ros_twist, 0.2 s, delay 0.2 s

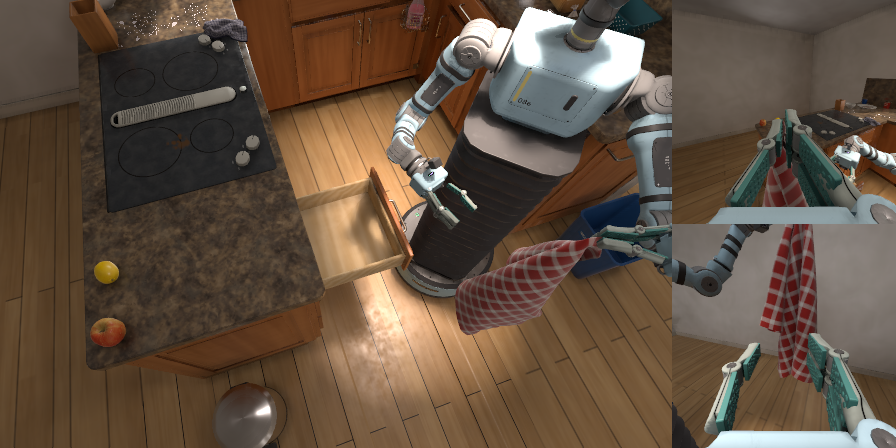R 392 -74 1147, 43 90 -9, 90 -43 0, 60. L 504 133 1417, 30 -95 -1, -95 -30 0, 3. Camera 923 -159 1970, -39 -20 -90, -45 89 0

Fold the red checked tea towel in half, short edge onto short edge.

right_twist: {linear: {x: 0.002, y: 0.000, z: -0.004}, angular: {x: 0.00, y: 0.00, z: -0.07}}
right_gripper: {position: 0.060}
left_twist: {linear: {x: 0.015, y: 0.008, z: 0.037}, angular: {x: -0.01, y: 0.00, z: 0.03}}
left_gripper: {position: 0.000}
